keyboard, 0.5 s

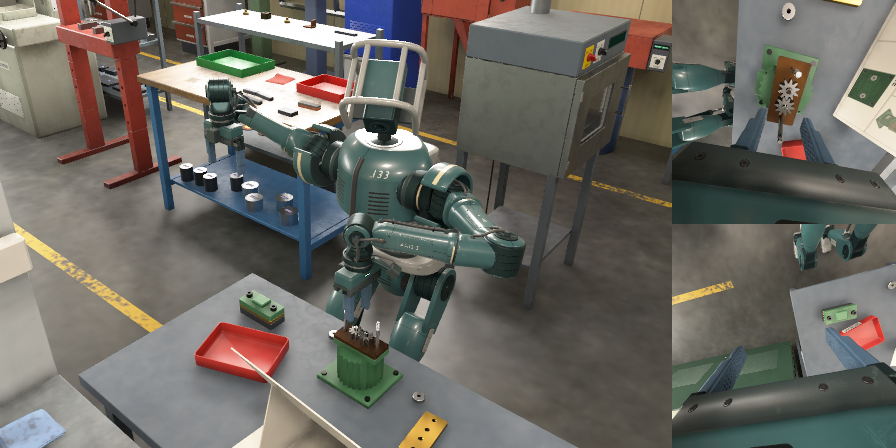R -300 702 1554, 0 100 0, 76 0 -65, 110. L 52 868 1121, 0 100 0, -65 0 -76, 48. Base. Camera 1867, 0 50 87, 100 0 0

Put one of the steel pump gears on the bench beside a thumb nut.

L> a1 f4 s1
